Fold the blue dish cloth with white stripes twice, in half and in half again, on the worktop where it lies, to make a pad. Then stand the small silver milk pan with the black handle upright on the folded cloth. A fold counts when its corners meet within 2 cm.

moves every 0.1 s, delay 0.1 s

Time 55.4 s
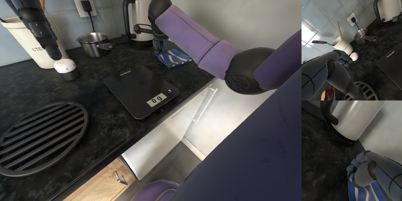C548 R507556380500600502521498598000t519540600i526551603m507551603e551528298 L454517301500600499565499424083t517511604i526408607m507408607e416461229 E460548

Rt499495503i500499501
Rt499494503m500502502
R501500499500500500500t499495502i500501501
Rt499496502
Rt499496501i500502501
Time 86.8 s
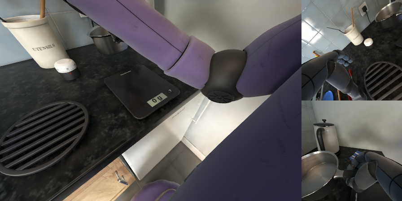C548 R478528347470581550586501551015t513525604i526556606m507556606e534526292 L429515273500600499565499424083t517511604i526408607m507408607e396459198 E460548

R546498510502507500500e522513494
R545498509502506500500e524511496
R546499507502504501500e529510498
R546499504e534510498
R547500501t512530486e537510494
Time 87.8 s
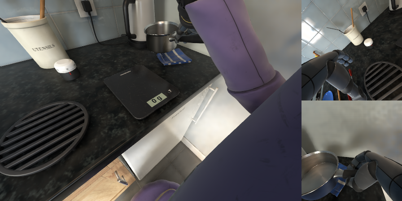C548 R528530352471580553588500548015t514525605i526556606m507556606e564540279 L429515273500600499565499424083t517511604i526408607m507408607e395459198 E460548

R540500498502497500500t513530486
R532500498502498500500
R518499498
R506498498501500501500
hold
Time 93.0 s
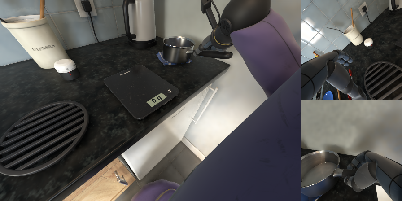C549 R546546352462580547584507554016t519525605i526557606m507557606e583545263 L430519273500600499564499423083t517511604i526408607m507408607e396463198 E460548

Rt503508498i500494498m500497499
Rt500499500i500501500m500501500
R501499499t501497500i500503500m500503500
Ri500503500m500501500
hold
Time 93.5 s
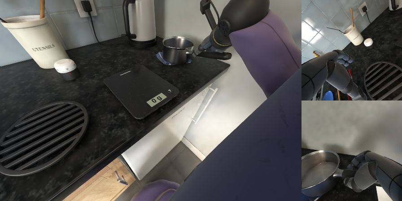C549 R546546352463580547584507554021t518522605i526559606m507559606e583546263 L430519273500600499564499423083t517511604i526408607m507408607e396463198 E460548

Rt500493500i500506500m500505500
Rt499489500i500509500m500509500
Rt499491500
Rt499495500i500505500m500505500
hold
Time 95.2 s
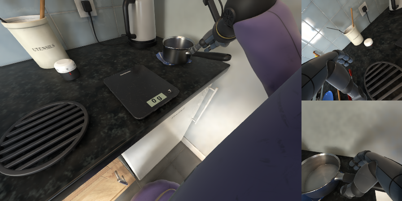C549 R546541352463580547584507554057t516504605i526576606m507576606e582545265 L430519273500600499564499423083t517511604i526408607m507408607e396463198 E460548

R497474500495499493500e492492533
R497477500494499492500e489492532
R498479500494500492500e481494526
R498481500495500493500e467499514
R498488499497500496500e471501503
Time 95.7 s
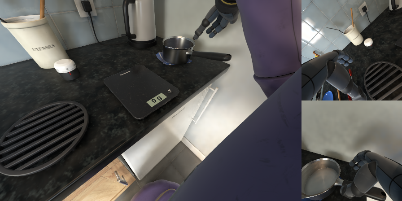C549 R545529352474589538584501554057t516504605i526576606m507576606e576542280 L430519273500600499564499423083t517511604i526408607m507408607e396463198 E460548

Re487501500
R501499499
hold
hold
hold
R502510498504501502500
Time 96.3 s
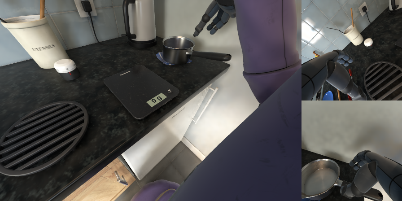C549 R545527352476590537584500554057t516504605i526576606m507576606e569543281 L430519273500600499564499423083t517511604i526408607m507408607e396463198 E460548

R503521497507502504500t500501500i500499500m500499500
R503526496508503504500
R503526497508504504500e515506472
R502524498505503503500i500499500m500499500e516503480
R502520499503501502500t500503500e516500489
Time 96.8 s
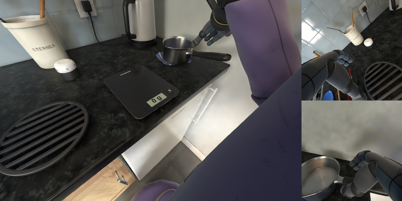C549 R545538352473584547586500551056t516504605i526576606m507576606e574546268 L430519273500600499564499423083t517511604i526408607m507408607e396463198 E460548

R500517499t500502500i500498500m500498500e511500493
R500515499e505500494
R500508499e501500496
R500502499
hold
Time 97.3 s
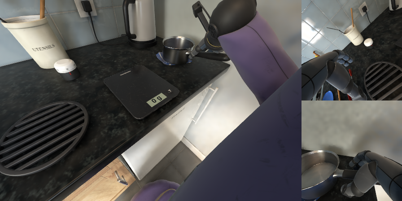C549 R546547352472582550587500550052t516506605i526574606m507574606e579546263 L430519273500600499564499423083t517511604i526408607m507408607e396463198 E460548

Rt500506500i500495500m500495500
hold
Rt500506500i500495500m500495500
Rt500505500i500495500m500495500
Rt500503500i500498500m500499500
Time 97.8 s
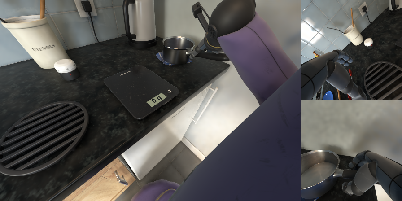C549 R545547352472582549587500550041t517512605i526569606m507569606e579546263 L430519273500600499564499423083t517511604i526408607m507408607e396463198 E460548

Rt501513498i500491498m500496499
Rt500503500i500497500m500498500
Rt501512498i500490498m500494499
Rt500500501i500498500m500499500
Rt501511498i500491498m500496499
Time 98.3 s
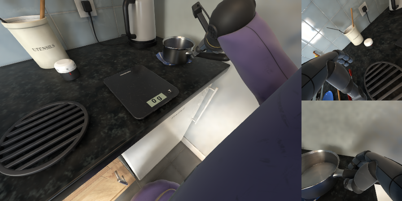C549 R545547352472582549587500550024t517522604i526562606m507562606e579546264 L430519273500600499564499423083t517511604i526408607m507408607e396463198 E460548

Rt499500501i500497501m500497501
Rt499498501
Rt499495501i500503501m500497501
Rm500496500
Rm500495500
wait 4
Rt501504500i500497500m500499500
Rt502516496i500489496m500494498
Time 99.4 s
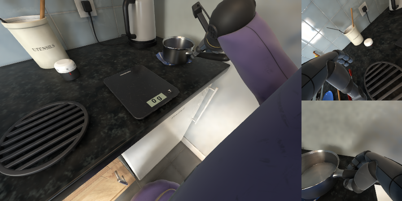C549 R546547352472582549587500550024t516519605i526559607m507559607e579546264 L430519273500600499564499423083t517511604i526408607m507408607e396463198 E460548

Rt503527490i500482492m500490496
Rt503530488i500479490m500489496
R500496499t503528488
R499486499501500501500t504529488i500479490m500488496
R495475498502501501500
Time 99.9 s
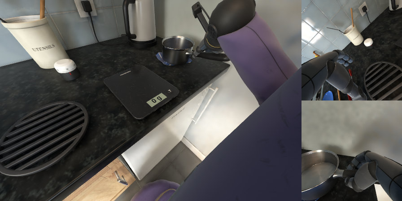C549 R545547352472582549587500550016t516525605i526556606m507556606e579546264 L430519273500600499564499423083t517511604i526408607m507408607e396463198 E460548

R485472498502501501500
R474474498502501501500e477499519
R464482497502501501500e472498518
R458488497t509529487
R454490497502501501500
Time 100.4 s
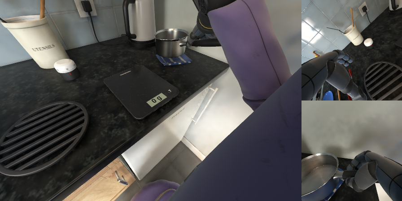C549 R535536351472581551588500548015t514525605i526555606m507555606e569546271 L430519273500600499564499423083t517511604i526408607m507408607e396463198 E460548

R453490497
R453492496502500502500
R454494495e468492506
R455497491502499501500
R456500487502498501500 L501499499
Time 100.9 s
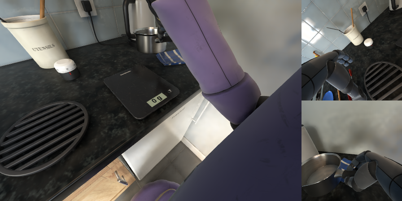C548 R508529351471580553588500548014t518525605i526555606m507555606e548539277 L429515273500600499565499424083t517511604i526408607m507408607e395459198 E460548

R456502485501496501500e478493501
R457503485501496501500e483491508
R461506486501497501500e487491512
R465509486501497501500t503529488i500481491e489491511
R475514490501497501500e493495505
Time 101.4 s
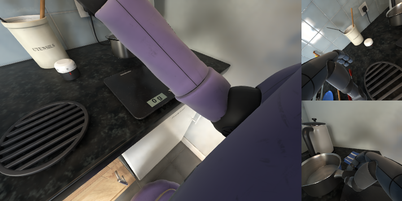C548 R485532344468580552585500552014t518525605i526555606m507555606e537535279 L429515273500600499565499424083t517511604i526408607m507408607e396459198 E460548

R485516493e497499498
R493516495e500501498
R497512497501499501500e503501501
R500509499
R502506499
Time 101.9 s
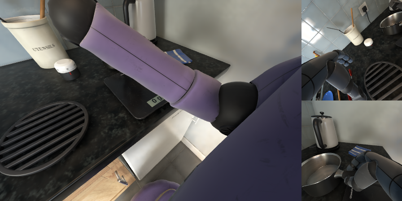C548 R476540341467579551584500554014t518525605i526555606m507555606e536534279 L429515273500600499565499424083t517511604i526408607m507408607e396459198 E460548

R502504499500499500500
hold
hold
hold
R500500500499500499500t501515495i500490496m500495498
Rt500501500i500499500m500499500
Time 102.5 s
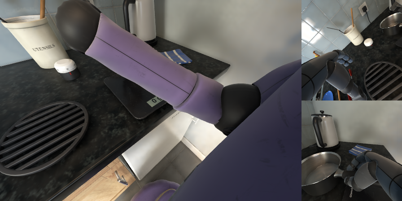C549 R478546340466579552584500555015t518525605i526555606m507555606e539539278 L430519273500600499564499423083t517511604i526408607m507408607e396463198 E460548

Rt500498500i500502500m500502500
R501498499t500496500i500504500m500504500
hold
hold
Rt500490500i500510500m500511500
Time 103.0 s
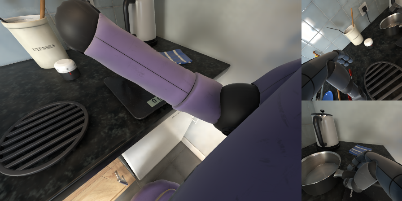C548 R476543341467579551583500555023t517521605i526559606m507559606e537535279 L429515273500600499565499424083t517511604i526408607m507408607e396459198 E460548

Ri500509500m500509500
hold
hold
Rt500499500i500501500m500501500
hold
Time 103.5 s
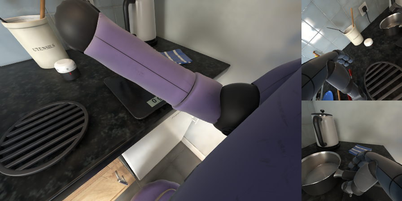C548 R476543341467580551583500555042t517511605i526568606m507568606e537535279 L429515273500600499565499424083t517511604i526408607m507408607e396459198 E460548

Rt500493500i500508500m500508500
hold
hold
Ri500502500m500502500
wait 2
R501492500
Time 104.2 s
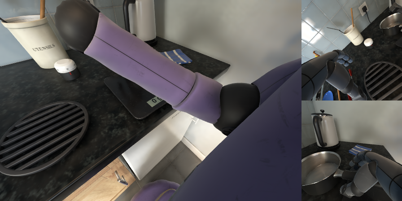C548 R476543341467580551583500555056t517504605i526576606m507576606e537535279 L429515273500600499565499424083t517511604i526408607m507408607e396459198 E460548

R501481500499500500500
R502471502497501498500t500501500
R503465504493501496500
R508466511490502493500t500504500i500498500m500499500e476483509
R516473520487502491500t500508500i500495500m500497500e471483501
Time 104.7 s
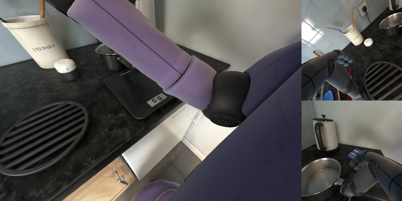C549 R478534341471584545584500554055t517505605i526576606m507576606e534535281 L430519273500600499564499423083t517511604i526408607m507408607e396463198 E460548

R524486528486502491500t500504500i500498500m500499500e478485504
R529499533488502491500t500511499i500491499m500495500e493488515
R533507538490503491500t500502500i500498500m500499500e505489525
R535509540490503491500t500510499i500492499m500495500
R533513539490502492500t499500500i500499500m500499500
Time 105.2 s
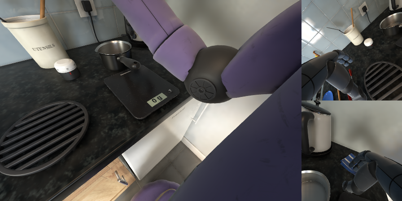C548 R491528359488596525586498551041t517514605i526570606m507571606e526524289 L429515273500600499565499424083t517511604i526408607m507408607e396459198 E460548

R530520536490501492500t500506500i500494500m500497500
R526526534491500492500t500499500i500499500m500500501
R524530533491500492500t500497500i500498500m500498500
R521528529492500493500t500496500
R517522523494500495500i500499500m500499500
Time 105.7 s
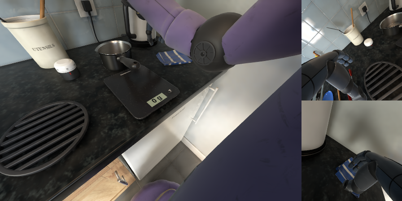C548 R506542378503600507586494550036t517516605i526567606m507567606e530517302 L429515273500600499565499424083t517511604i526408607m507408607e395459198 E460548

R511513514497500497500
R505505505499500499500
hold
hold
R500503504501503499500
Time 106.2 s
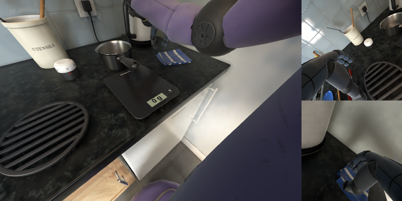C548 R509547383507600502586493550036t517514605i526566606m507566606e530511307 L429515273500600499565499424083t517511604i526408607m507408607e396459198 E460548

R499507510502506498500
R499508511502507499500
R500507508502505499500
R501507505502503499500
R503506502e490457513
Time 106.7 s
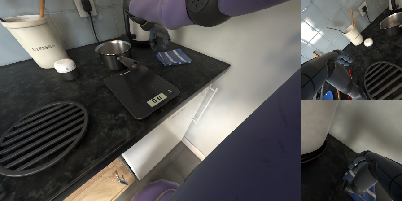C548 R509551388509599504590490543036t517514605i526566606m507566606e526500312 L429515273500600499565499424083t517511604i526408607m507408607e396459198 E460548

R506505499e494471510
R507505497e502498502
R508505497e504514499
R507501499e504510499
R505499499
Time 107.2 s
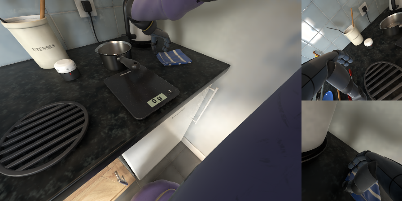C548 R510555389510599505590489542036t517514605i526566606m507566606e524492315 L429515273500600499565499424083t517511604i526408607m507408607e396459198 E460548

R503498497
hold
hold
hold
hold
Rt499501501e503509498
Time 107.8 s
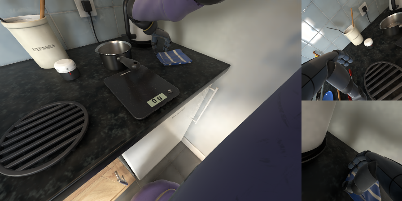C548 R511555390510599505590489541037t517514605i526566606m507566606e525493315 L429515273500600499565499424083t517511604i526408607m507408607e396459198 E460548

R503498497501500501500
R504499497502500501500
R504499497502500501500
R504499497
R504499498501499501500t500500499
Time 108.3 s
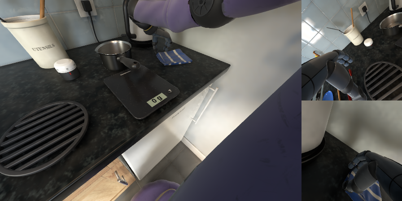C548 R512555389508599507590490541036t517514606i526566606m507566606e528501313 L429515273500600499565499424083t517511604i526408607m507408607e396459198 E460548

R504499498502499501500
R504498498
R503498498502500501500
R502497498502499501500
R502497498502499501500
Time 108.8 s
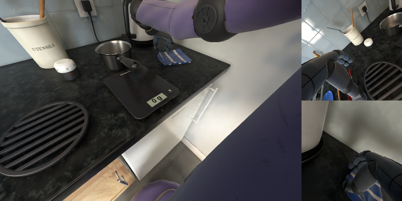C548 R513555389506599510590490542036t517514605i526566606m507566606e531506311 L429515273500600499565499424083t517511604i526408607m507408607e395459198 E460548

R502497498502500501500
R502498498502500501500
R502498498
R501497498502499501500
R501497499
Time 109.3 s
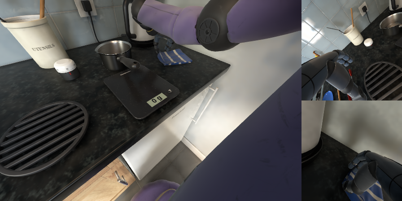C548 R513554389505599513590490542036t517514605i526566606m507566606e533510309 L429515273500600499565499424083t517511604i526408607m507408607e395459198 E460548

R502498498502500501500
R503497498502500501500
R503497498502499501500
R503496499502499502500
R503496499503499502500
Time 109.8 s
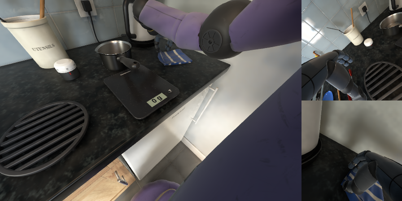C548 R514554389503599516590490543036t517514605i526566606m507566606e535513308 L429515273500600499565499424083t517511604i526408607m507408607e395459198 E460548

R503496499503499502500
R503497498502499502500
R504496498502499502500
R505497498502499502500
R506497497502499502500
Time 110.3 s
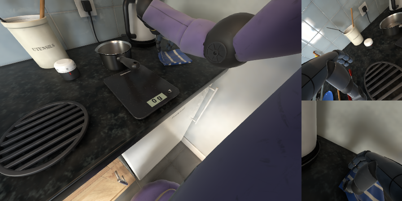C548 R515552389499598521589492544036t517514605i526566606m507566606e538517306 L429515273500600499565499424083t517511604i526408607m507408607e395459198 E460548

R507498497501499502500
R507498497501499502500
R505498498
hold
hold
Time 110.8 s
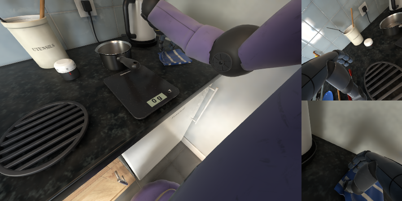C548 R518552389495597523589493546036t517514605i526566606m507566606e542521304 L429515273500600499565499424083t517511604i526408607m507408607e395459198 E460548

hold
R500498502
R499498504
R499498505
R499498505
R499498505
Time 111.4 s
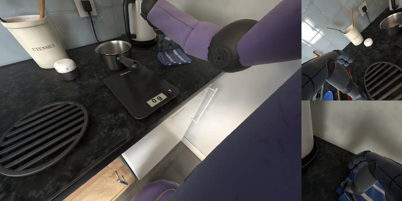C548 R518552390496597523589493546036t517514605i526566606m507566606e541519305 L429515273500600499565499424083t517511604i526408607m507408607e395459198 E460548

R499498504
hold
hold
hold
R502498496
R502499493
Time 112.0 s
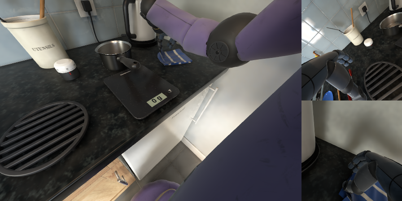C548 R517552392496597523589493546036t517514605i526566606m507566606e540517307 L429515273500600499565499424083t517511604i526408607m507408607e395459198 E460548

R503499492
R503499491
R503499491
R503500492
R502499495
